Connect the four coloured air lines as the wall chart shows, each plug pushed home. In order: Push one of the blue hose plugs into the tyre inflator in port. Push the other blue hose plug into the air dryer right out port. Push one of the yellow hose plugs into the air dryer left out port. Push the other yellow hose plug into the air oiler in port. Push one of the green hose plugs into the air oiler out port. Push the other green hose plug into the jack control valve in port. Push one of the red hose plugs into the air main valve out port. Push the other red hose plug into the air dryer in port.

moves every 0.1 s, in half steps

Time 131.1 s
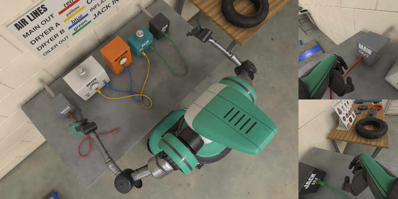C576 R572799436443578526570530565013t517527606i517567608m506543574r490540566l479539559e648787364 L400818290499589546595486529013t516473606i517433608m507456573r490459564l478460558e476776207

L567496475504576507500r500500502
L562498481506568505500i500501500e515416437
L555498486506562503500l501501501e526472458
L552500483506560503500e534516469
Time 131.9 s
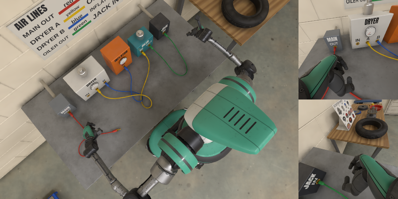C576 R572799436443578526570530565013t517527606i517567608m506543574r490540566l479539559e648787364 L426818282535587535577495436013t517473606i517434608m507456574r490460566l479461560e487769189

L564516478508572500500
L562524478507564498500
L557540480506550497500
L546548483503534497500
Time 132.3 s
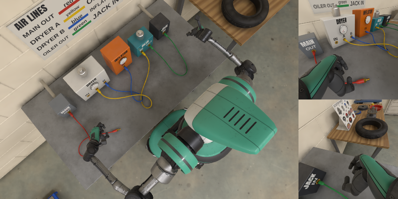C576 R572799436443578526570530565013t517527606i517567608m506543574r490540566l479539559e648787364 L440823277547585521542500409013t517473606i517434608m507456574r490460566l479461560e489775190

L534546488501518499500
L518532492
L508518497
hold
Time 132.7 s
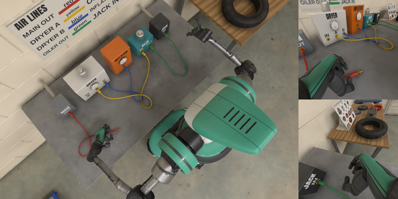C576 R572799436443578526570530565013t517527606i517567608m506543574r490540566l479539559e648787364 L445830275549585518535500406013t517473606i517434608m507456574r490460566l479461560e491778191

hold
hold
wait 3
L510510507
L517520514501500499500e501504501
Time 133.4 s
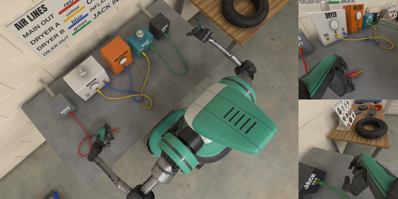C576 R572799436443578526570530565013t517527606i517567608m506543574r490540566l479539559e648787364 L446832276549585518535500406013t517473606i517434608m507456574r490460566l479461560e491778191

L524530515
L523536511
L520534508
L513524504
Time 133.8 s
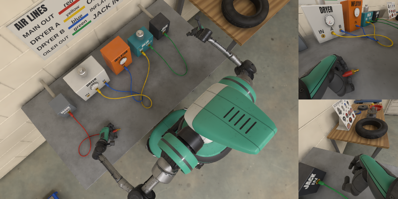C576 R572799436443578526570530565013t517527606i517567608m506543574r490540566l479539559e648787364 L450839279550585519535500406013t517473606i517434608m507456574r490460566l479461560e492780191

L506512503
hold
hold
Lm499500501
Lt500498500i500503500
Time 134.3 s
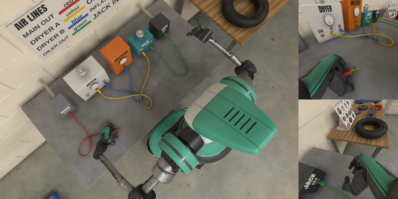C576 R572799436443578526570530565013t517527606i517567608m506543574r490540566l479539559e648787364 L450839279549585519535501406013t517473606i517434608m506456573r490460566l479461560e493781191

L501502501t500495500i500505500m500500501
L500500503
Li501505500
Li501505500
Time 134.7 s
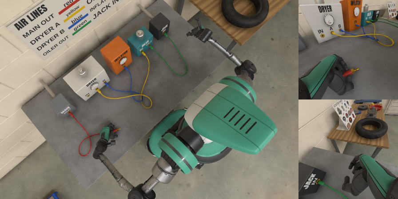C576 R572799436443578526570530565013t517527606i517567608m506543574r490540566l479539559e648787364 L450839279550585519535500406006t517468606i518439608m506457573r490460566l479461560e492781192

Lt500501500i500505500
Li500501500
Lt501491496i501509495m500500499r500500499l500499499
Lt503481491i504517489m500500497r500500497l501500497
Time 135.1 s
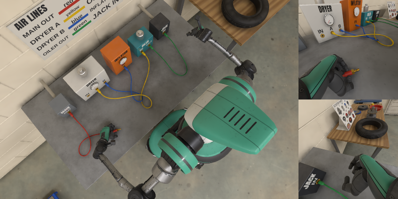C576 R572799436443578526570530565013t517527606i517567608m506543574r490540566l479539559e648787364 L450839279550585519535500406004t517468606i518442608m506457573r490460566l479461559e492781192

Lt503476486i505521484
Lt503477486i505521485m500500497r500500497l501500497
Lm500500497r500500497
Lm500500497l500500497
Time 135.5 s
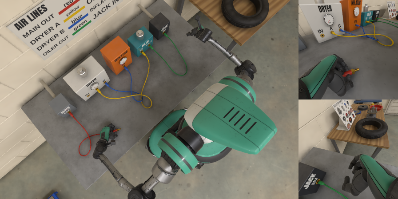C576 R572799436443578526570530565013t517527606i517567608m506543574r490540566l479539559e648787364 L450839279550585519535500406001t517466605i519443607m507456569r490460562l479461556e492781192

Lt503477486m500500497r500500497l500500498
hold
L500496500i505522485m500500497r500499497l500499498
L499480501
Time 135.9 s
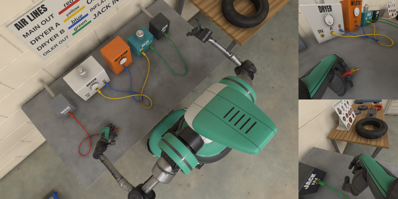C576 R572799436443578526570530565013t517527606i517567608m506543574r490540566l479539559e648787364 L450839279550585519535500406001t517465606i518443608m507456566r490459559l479460553e492781192

L497458506499498499500
L492432512497482500500i505523484m500499498r500499498l500499499
L485418519497464500500
L481430529496448499500
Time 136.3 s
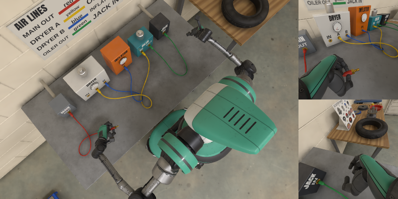C576 R572799436443578526570530565013t517527606i517567608m506543574r490540566l479539559e648787364 L448825282546585525550498414001t517466606i519443608m507455563r490458557l478459552e493776188

L474450536494438497500t504477485m500499499r500499499l500499499
L470466543494434497500
L467476549496432496500
L468486552496432496500
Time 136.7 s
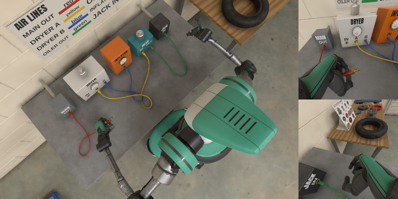C576 R572799436443578526570530565013t517527606i517567608m506543574r490540566l479539559e648787364 L441819292533586540584493446001t517466606i519443608m507455563r490458556l478458551e491770186

L466492551496432496500e456482530
L466496548497434494500
L465498546497432494500
L463500548497430494500
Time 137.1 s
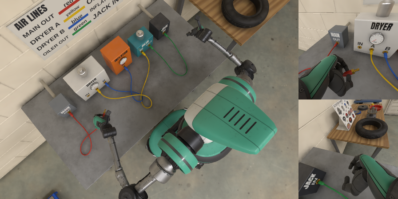C576 R572799436443578526570530565013t517527606i517567608m506543574r490540566l479539559e648787364 L433819302515586549599488491001t517466606i519443608m507455563r490458556l478458551e482770194

L462502552497430494500
L463506553498432493500
L463510553498432493500
L466518551498432493500
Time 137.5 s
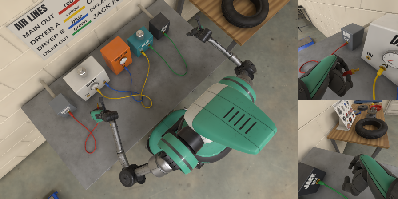C576 R572799436443578526570530565013t517527606i517567608m506543574r490540566l479539559e648787364 L424820312495586551591483538001t517466606i519443608m507455563r490458556l478458551e480788215

L467524549500436494500
L469534545500450494500e499526603
L469544542501464496500e500512585
L473542532500478497500
